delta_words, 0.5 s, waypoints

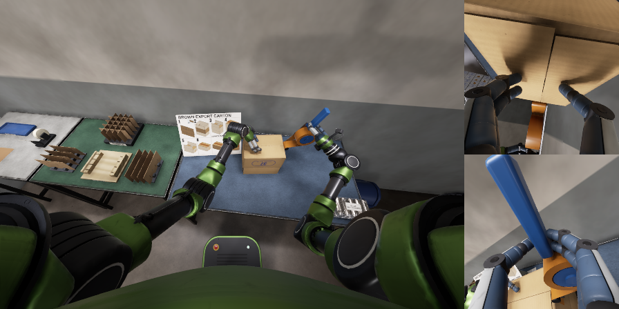R 409 584 549, -13 14 98, 84 54 3, 17, tips 0 -17 145, 12 15 146, -12 21 147. L 151 742 549, 58 81 -7, -1 9 100, 58, tips 0 36 145, 12 -39 146, -12 -39 147. Base. Head 0 57. Camera 961, 0 84 54, 100 0 0

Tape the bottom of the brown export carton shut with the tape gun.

R left 19 up 8 away 1 tipright 4 close 15t500521491i500489496m500470486 L down 6 near 1 tipaway 0 open 5t500504501i500499500m500500500 B500500500 E501500
